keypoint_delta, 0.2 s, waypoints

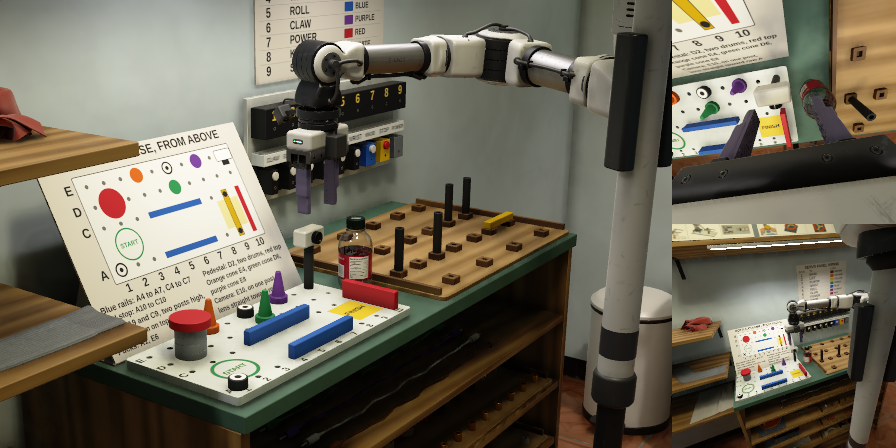R -27 408 1600, -1 100 0, 54 0 84, 65. Base. Camera 568, 0 27 96, 100 -1 0

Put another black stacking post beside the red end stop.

R538475522511499494491499504
